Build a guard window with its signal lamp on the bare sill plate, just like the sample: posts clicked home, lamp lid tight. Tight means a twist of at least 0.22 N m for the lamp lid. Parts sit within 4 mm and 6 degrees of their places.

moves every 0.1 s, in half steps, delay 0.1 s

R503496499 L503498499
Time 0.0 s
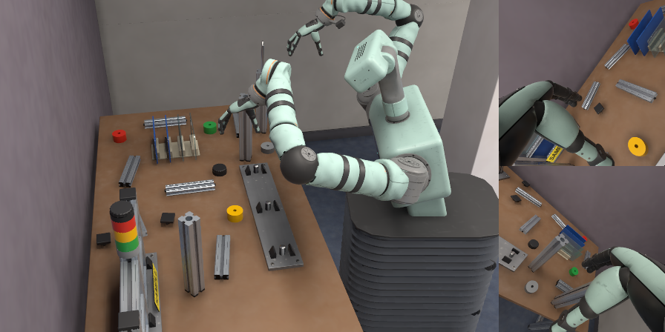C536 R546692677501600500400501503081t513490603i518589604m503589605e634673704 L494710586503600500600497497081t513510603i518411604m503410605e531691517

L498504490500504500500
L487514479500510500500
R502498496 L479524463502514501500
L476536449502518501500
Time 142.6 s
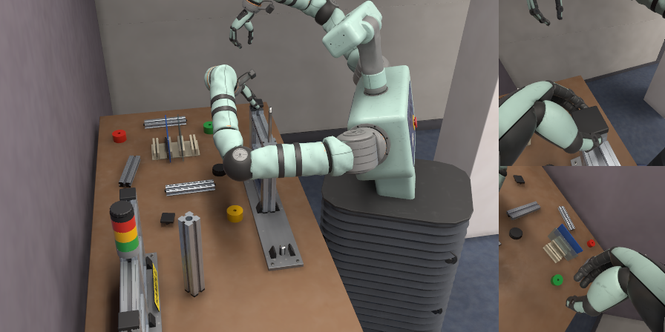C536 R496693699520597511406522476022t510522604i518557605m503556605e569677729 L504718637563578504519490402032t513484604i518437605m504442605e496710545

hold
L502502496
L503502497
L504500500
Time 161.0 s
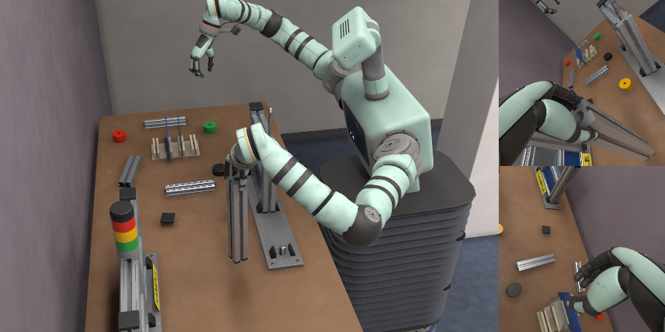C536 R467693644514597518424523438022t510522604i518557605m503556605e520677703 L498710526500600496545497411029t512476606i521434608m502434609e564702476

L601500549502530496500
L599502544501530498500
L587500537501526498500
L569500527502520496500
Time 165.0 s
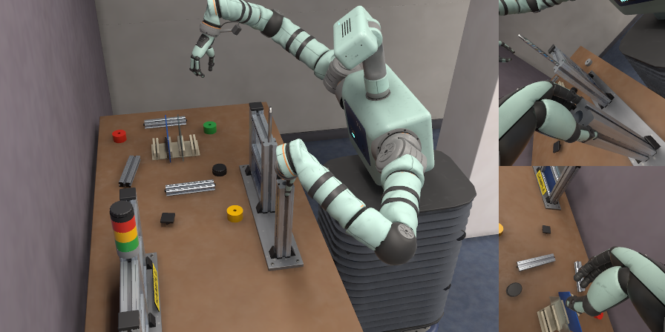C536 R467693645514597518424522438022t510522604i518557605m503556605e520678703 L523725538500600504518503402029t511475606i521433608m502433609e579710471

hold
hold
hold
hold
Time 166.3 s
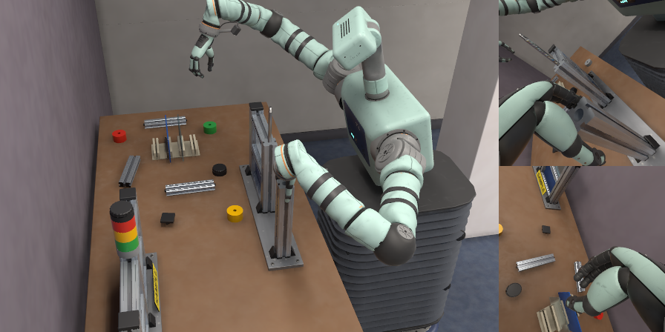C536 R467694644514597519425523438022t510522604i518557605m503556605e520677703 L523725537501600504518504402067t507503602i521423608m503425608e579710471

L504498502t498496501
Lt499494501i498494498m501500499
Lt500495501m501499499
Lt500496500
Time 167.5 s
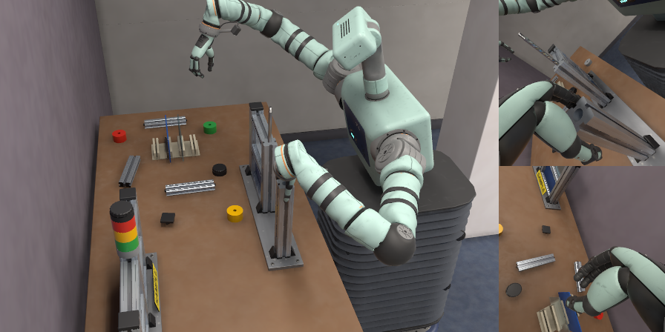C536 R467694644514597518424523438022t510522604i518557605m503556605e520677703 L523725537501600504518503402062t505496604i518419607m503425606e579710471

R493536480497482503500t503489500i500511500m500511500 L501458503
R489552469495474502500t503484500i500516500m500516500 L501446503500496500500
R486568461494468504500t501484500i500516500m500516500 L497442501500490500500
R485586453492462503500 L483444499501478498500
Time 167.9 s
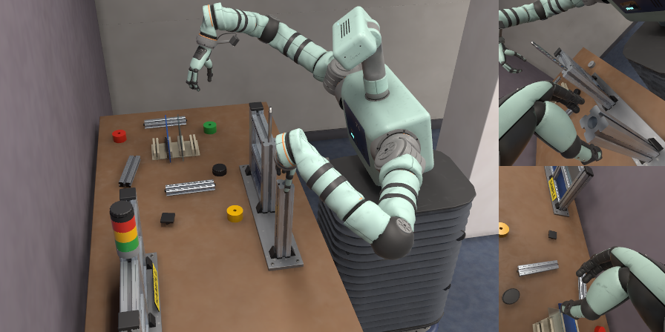C536 R464705638509598518437519425051t513508605i518571605m503571605e516685702 L522714538501600504521503402062t505496604i518418607m503425606e577704471

R484600445490456502500 L465448496502468496500
R482608445490454504500 L440450494502460496500
R480612446488452503500 L419454492499452497500
R479614452488452502500 L409462490501448498500
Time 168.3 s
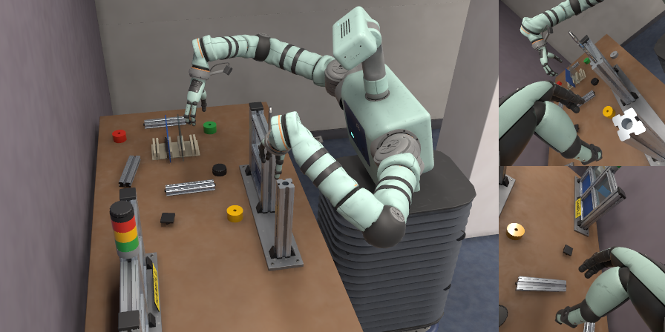C536 R460729625502599512467512406062t513502605i518577605m503577605e509702697 L510704536504600505549502413062t505496604i518418606m503425606e570698474

R480614459488452502500 L409468490501450498500
R483614464489454500500 L421474491501456498500
R484612471489456500500 L437478491503462499500
R488600482491460501500 L451482492502472501500
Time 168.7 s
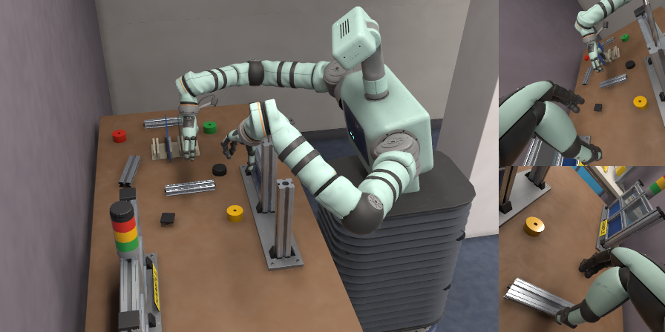C536 R455755617500600504502504400062t513502604i518577605m503577605e506720687 L492698533505600508576501434062t505496604i518418606m503425606e560694479

R492584492494466499500 L467486495499482502500
R496564500496478500500 L484492497499490502500
R499542502497490501500
R502520501500496500500
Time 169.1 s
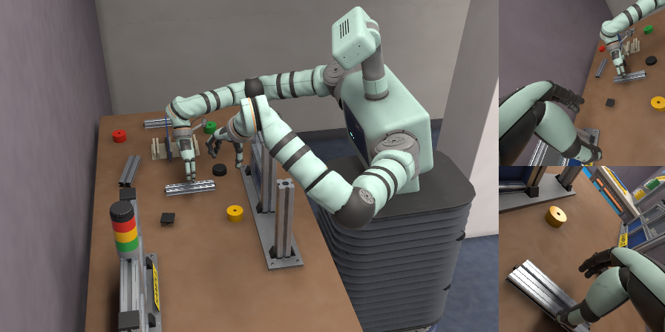C536 R454771616500600500520500402062t513502604i518577605m503577605e506729680 L487697532504600508581501441062t505496604i518418606m503425606e558693481

hold
hold
L502496501
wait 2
R503496503
R502494505
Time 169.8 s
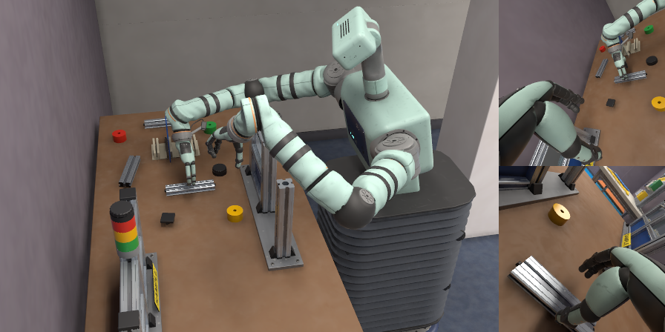C536 R454772616500600500521500402062t513502604i518577605m503577605e506729680 L487697532504600508581502441062t505496604i518417606m503425606e558693481

R501494503
hold
hold
R500508504501506503500
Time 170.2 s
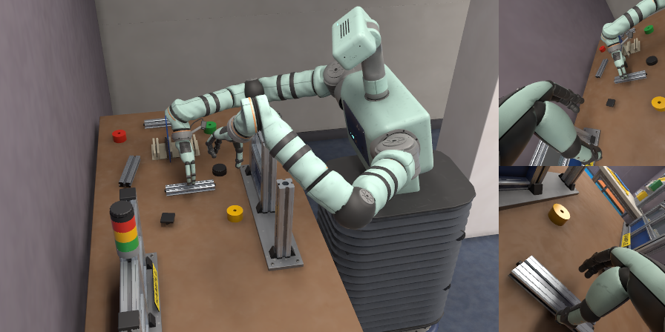C536 R453771616500600500521500402062t513502604i518577605m503577605e505729680 L487697532504600508581502441062t505496604i518417606m503425606e558693481

R499522508501512503500
R499532508
R498538506500504500500
R498536504
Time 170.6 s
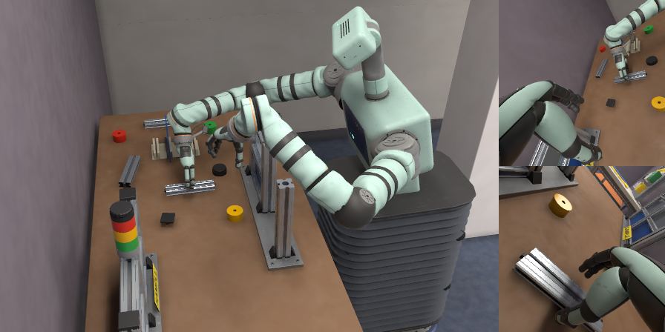C536 R452777617500600501515501401062t513502604i518577605m503577605e507731680 L487697532504600508581502441063t505496604i518417606m503425606e558693481

R502528501
R502512501
hold
hold
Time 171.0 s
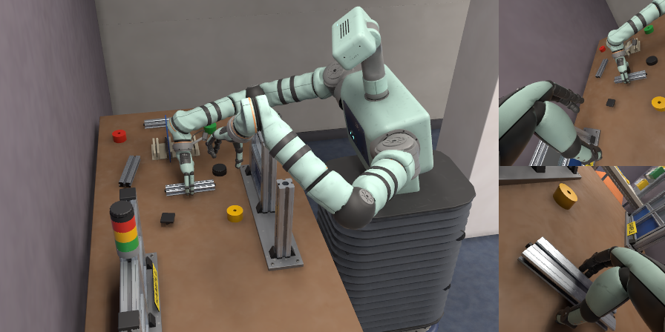C536 R452783618500600501515501401062t513502604i518577605m503577605e507734679 L487697532504600508581502441063t505496604i518417606m503425606e558693481

hold
Rt502513500i500488500m500487500
Rt503526500i501486501m500488502
Rm499487501
Rt502522499i501489501m500488501
Rt502524496i501489501m500486499
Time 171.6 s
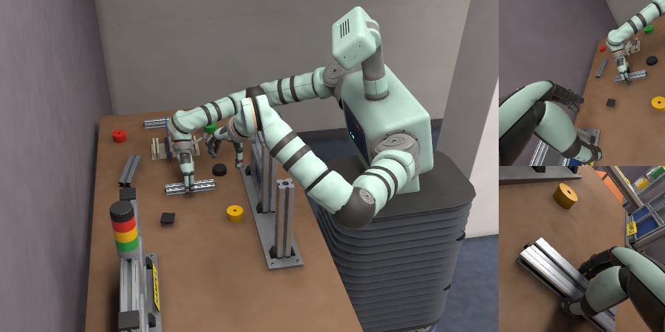C536 R452783618499600501515501401036t515518606i519567606m503567607e507734679 L487697532504600508581502441063t505496604i518417606m503425606e558693481

Rt502529493m500485498
R504500502t501530492i501487499m500485497 L502498501
Rt500531492i500486499
Rt499531492
Rt498531491
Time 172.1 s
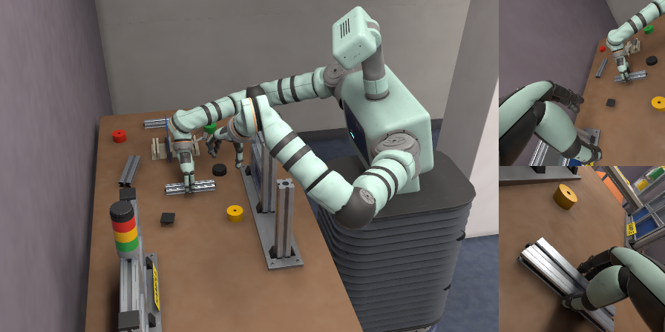C536 R452782618499600500515501401034t514519607i521566608m502567608e507734679 L487697532504600508581502441063t505496604i518416606m503425606e558693481

hold
hold
R502482501
R502462501500502500500
R499438502499512502500
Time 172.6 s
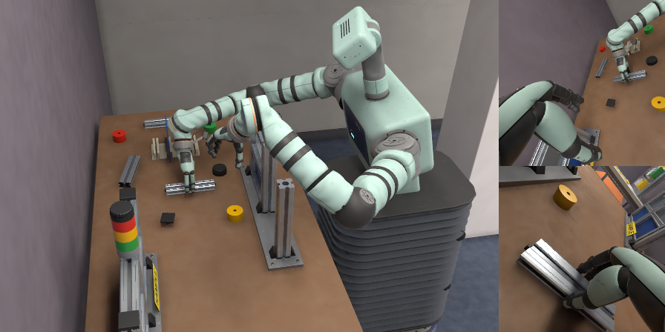C536 R452780618500600501514501401035t512520607i521566608m502568609e507733680 L487697532504600508581502441063t505496604i518416606m503425606e558693481

R501420503499526502500e497460532
R505404504499538502500
R507390503499544502500
R513382501500548500500
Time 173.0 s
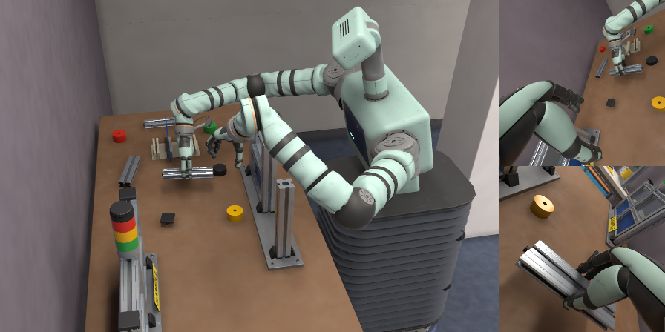C536 R452762618498600501492501400034t511520607i521566608m502568609e507722690 L487697532504600508581502441063t505496604i518416606m503425606e558693481

R520376498500550500500
R531376494499550502500
R539380490499550502500
R549388486500550500500
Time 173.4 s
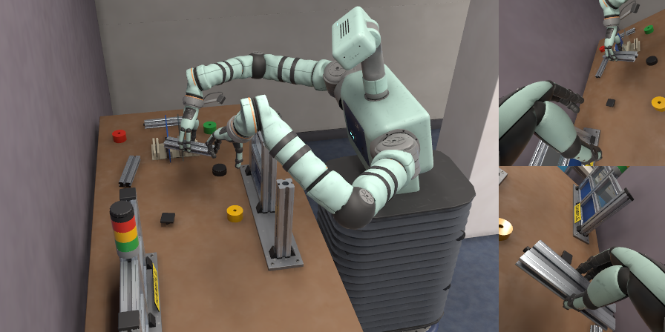C536 R457736617497600502455501411034t511520607i521566608m502568609e509705697 L487697532504600508581502441063t505496604i518416606m503425606e558693481

R560398482500548500500
R563416479500544500500
R561432478500538500500
R554450481500528500500
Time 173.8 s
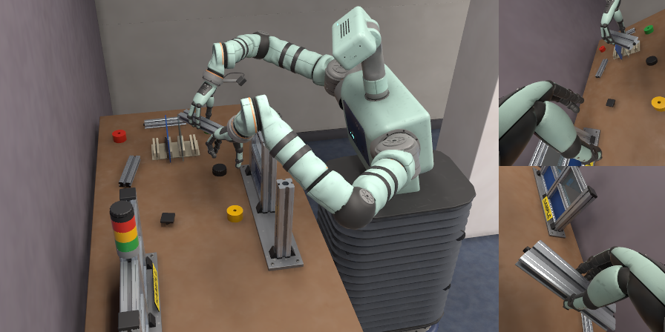C536 R469716613497600504427500432034t511520607i521566608m502568609e511689696 L487697532504600508581502441063t505496604i518416606m503425606e558693481

R545466486500518500500
R527482494
hold
hold
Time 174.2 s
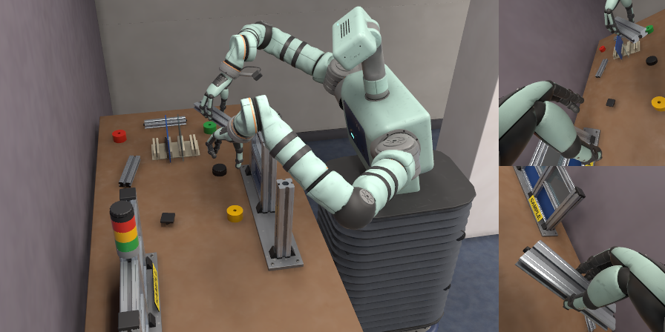C536 R477710610497600504419500441034t511520607i521566608m502568609e511684694 L487697532504600508581502441063t505496604i518416606m503425606e558693481

hold
R504494500 L504496502
R510482498e503486497 L509484499499500502500e504490502
R512464498e510464498 L511464500e509468504
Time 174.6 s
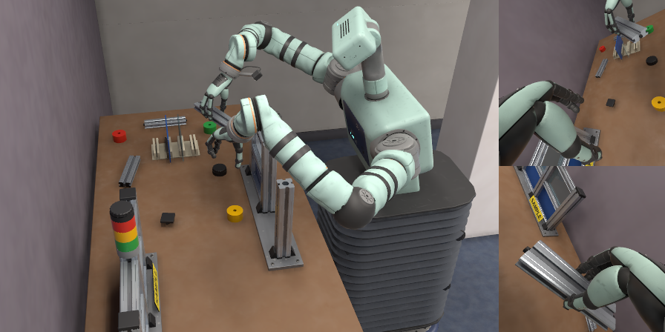C536 R477710610497600504420500441034t511520607i521566608m502568609e512682694 L487697532504600508581502441063t505496604i518416606m503425606e558692481

R510450502499500502500e514452497 L510450502e509452508
R506446502e515452495 L506446502e505448513
R501446503e513450495 L501446503e505448513
R499456502e511456494 L499458502e506454511
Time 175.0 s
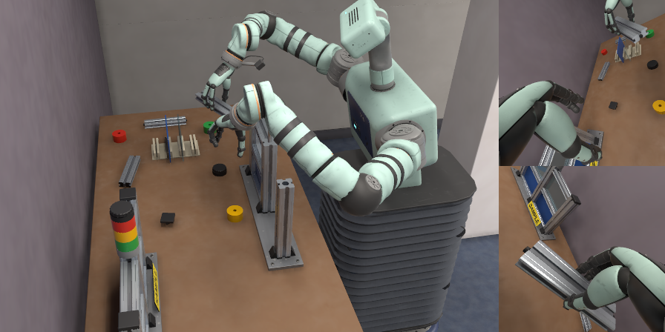C536 R478698610496600504420499441034t511520607i521566608m502568609e516670694 L489685532503600508581502441063t505496604i518416606m503425606e561679483

R498466499e509460493 L498466499e506458511
R496476498e507468494 L496478498e506468507
R498492499499500497500e502488496 L497494501
R499500502 L499500502500500500500
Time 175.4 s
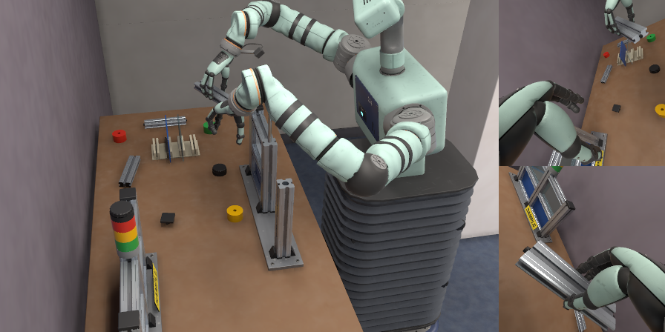C536 R478692610497600504420500440034t511520607i521566608m502568609e518664693 L488679532503600508581502441063t505496604i518416606m503425606e562672484

R499500502500500500500
hold
hold
hold
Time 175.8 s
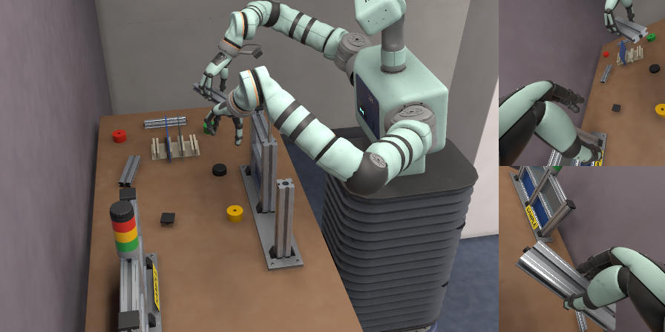C536 R477693610498600504420500441034t511520607i521566608m502568609e517664693 L487680532504600508581502441063t505496604i518416606m503425606e562673484

B498506500
B495516500
B491526500
B488536500
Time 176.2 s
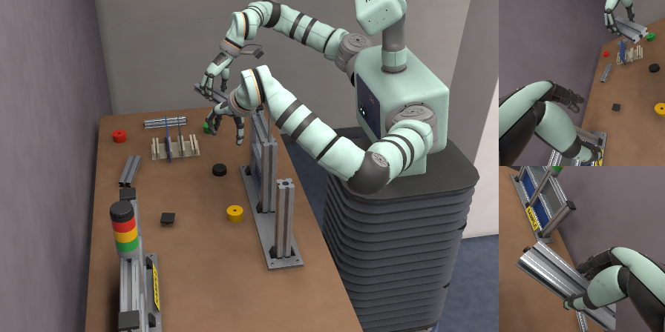C536 R479693608498600503420500441034t511520607i521566608m502568609e521664687 L489680529504600507581501441063t505496604i518416606m503425606e566673478

B485544500
B482551500
B480557499
B480560499
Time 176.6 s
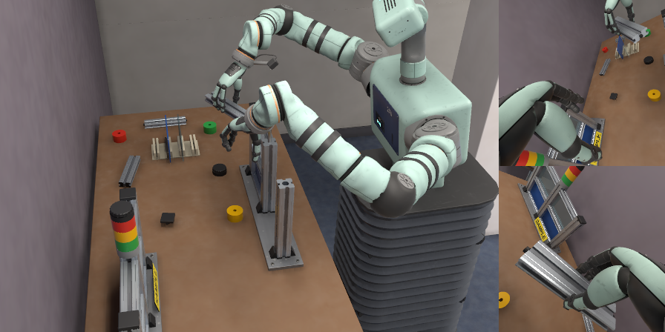C536 R490693587498600504420500441034t511520607i521566608m502568609e532664667 L500680509504600508581502441063t505496604i518416606m503425606e577673458

B480561500
B480560500
R502496501 B480558500
B482553500
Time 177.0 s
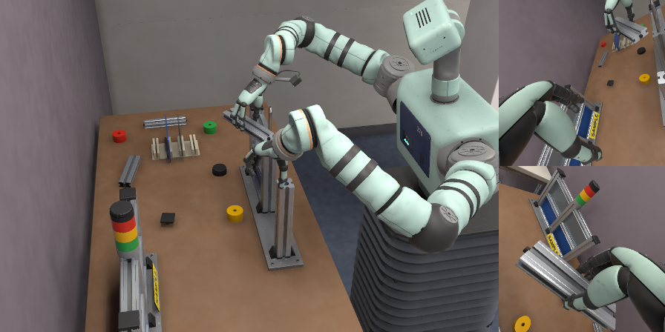C536 R504693562498600504419500441034t511520607i521566608m502568609e546664643 L514680484504600508581502441063t505496604i518416606m503425606e590673434

B484546500
B487538500
B491528500
B494518500
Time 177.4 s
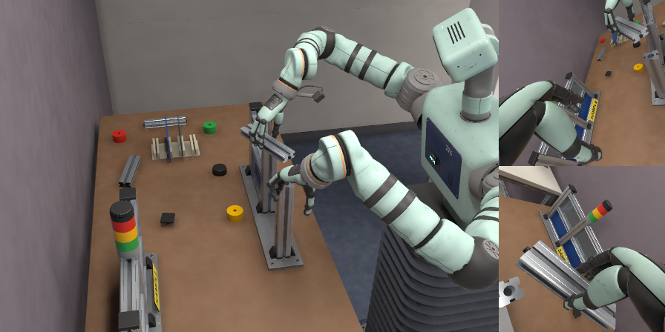C536 R515693544497600504419500441034t511520607i521566608m502568609e555664627 L525680466503600508581502441063t505496604i518416606m503425606e599673418

L497496507
hold
hold
hold
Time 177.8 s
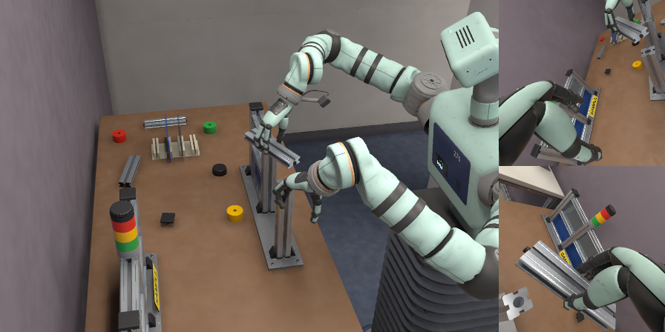C536 R515693542498600504419500441034t511520607i521566608m502568609e556664626 L525680464504600508581502441063t505496604i518416606m503425606e600673416

hold
hold
hold
hold
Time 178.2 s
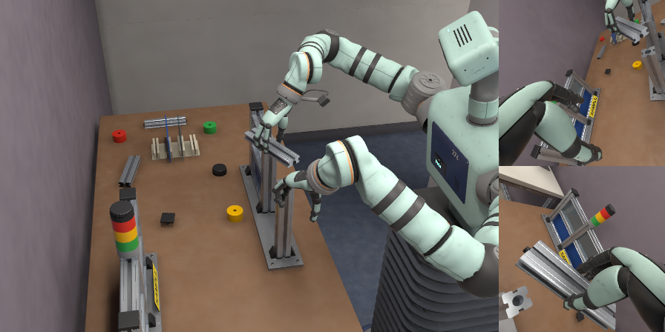C536 R516693542497600504420500441034t511520607i521566608m502568609e556664625 L526680463503600508581502441063t505496604i518416606m503425606e600673416

hold
hold
R509502515500508500500
R514508530500518500500
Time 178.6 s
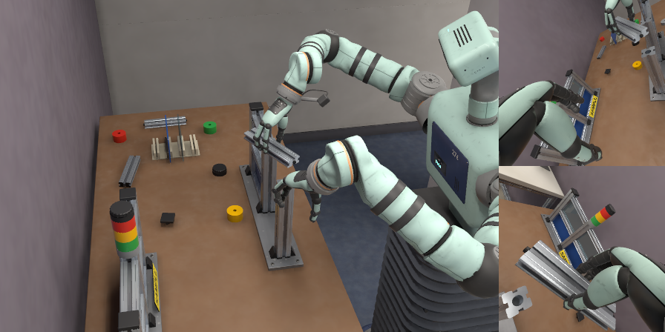C536 R516693543498600504419500441034t511520607i521566608m502568609e556664627 L525680464504600508581502441063t505496604i518416606m503425606e600673416

R517520546502528501500
R517532557502536501500
R517542562502540501500
R515546561502540501500
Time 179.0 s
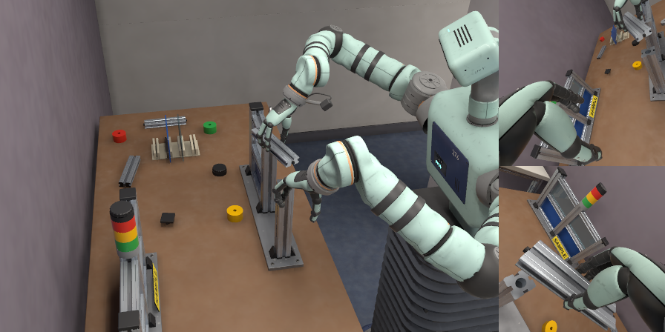C536 R519700553498600505408500462034t511520607i521566608m502568609e561663634 L525680463503600508581502441063t505496604i518416606m503425606e600673416

R511542550502534501500
R509536536502528501500
R506530522502518501500
R504524510501508498500
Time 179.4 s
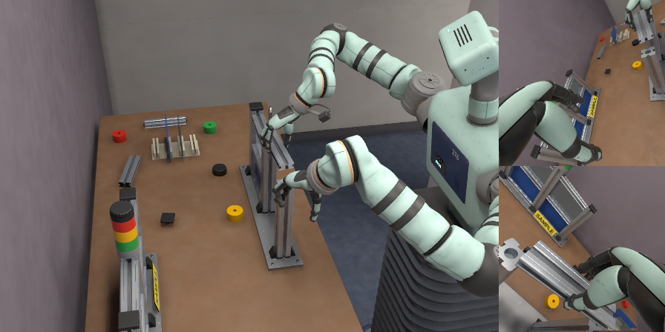C536 R520709563498600506401499485034t511520607i521566608m502568609e563665638 L525680464504600508581502441063t505496604i518416606m503425606e600673416

R503512503
hold
hold
R503496499
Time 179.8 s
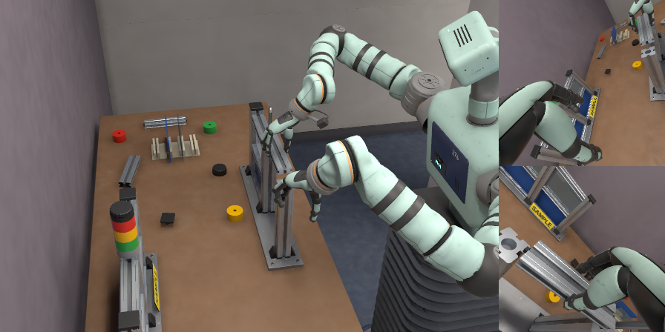C536 R520712564499600506401500487034t511520607i521566608m502568609e563665638 L525680464503600508581502441063t505496604i518416606m503425606e600673416

R503498499
R504508500501506503500
R505518498502510505500
R503518497
R503512499
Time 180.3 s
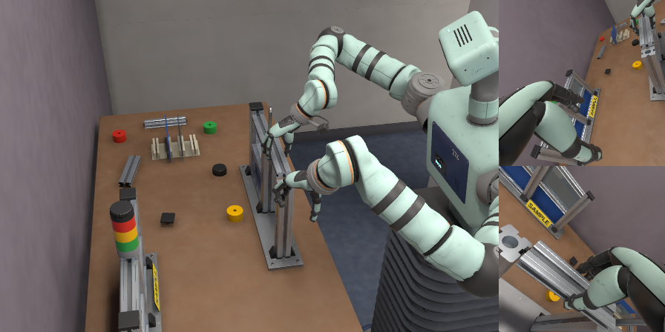C536 R521716563498600507400498492034t511520607i521566608m502568609e562667636 L525680464504600508581502441063t505496604i518416606m503425606e600673416

R503506499
R503502497498500499500
R503504497496500500500
R503506499496500500500
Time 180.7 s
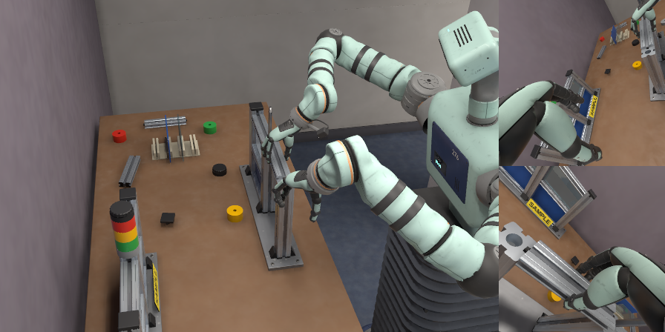C536 R521718563498600506400498492034t510520607i521566608m502568609e561668636 L525680464503600508581502441063t505496604i518416606m503425606e600673416

R504508502494500499500
R504510502494500499500
R502514501494500499500
R501516503494500499500
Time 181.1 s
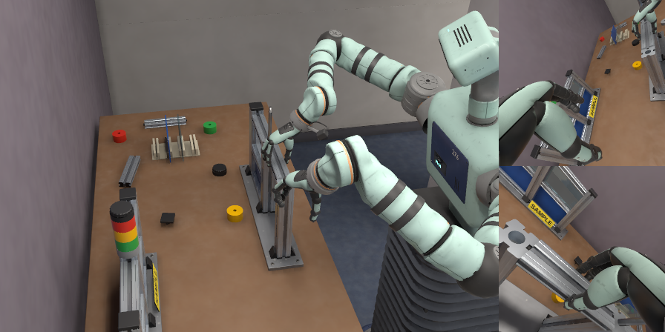C536 R521721563498600501400498492034t510520607i521566608m502568609e562670638 L525680464503600508581502441063t505496604i518416606m503425606e600673416

hold
R502500501
hold
hold
R504500502
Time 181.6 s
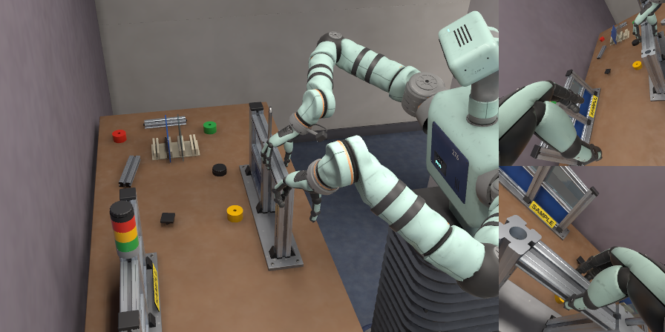C536 R521723563499600500400499492034t510520607i521566608m502568609e562671639 L525680463503600508581502441063t505496604i518416606m503425606e600673416

R502520501
R502544501
R502558501498500499500
R502564501
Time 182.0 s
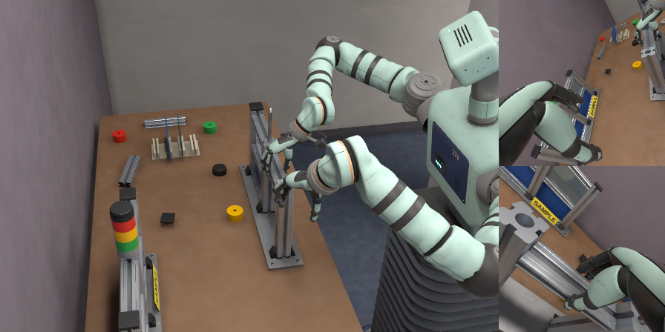C536 R521732563499600499400499492034t510520607i521566608m502568609e561676639 L525680464503600508581502441063t505496604i518416606m503425606e600673416

R504566502
R504568500
R503568499
R502568501
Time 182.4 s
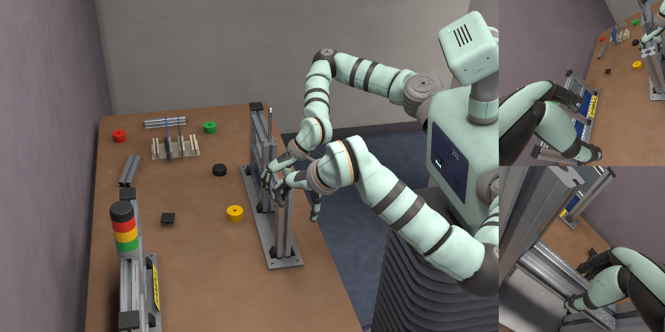C536 R521746563499600499400499492034t510520607i521566608m502568609e560683638 L525680464503600508581502441063t505496604i518416606m503425606e600673416

R504566502
R504566500
R502568501
R502566501498500499500
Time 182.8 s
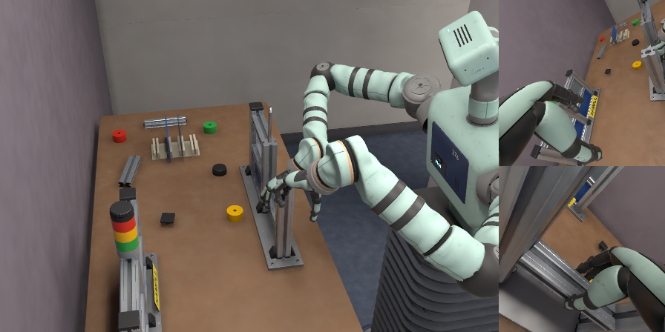C536 R521764563499600499400499492034t510520607i521566608m502568609e559696636 L525680464503600508581502441063t505496604i518416606m503425606e600673416

R502564501
R502558501
R502546501499500502500
R502532501
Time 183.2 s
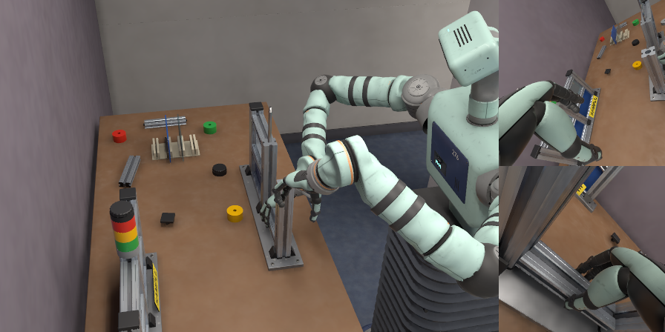C536 R521777563500600498400500492034t510520607i521566608m502568609e560705634 L525680464503600508581502441063t505496604i518416606m503425606e600673416

R504514502
hold
hold
hold
R502500501t497495499i501509500m500507500
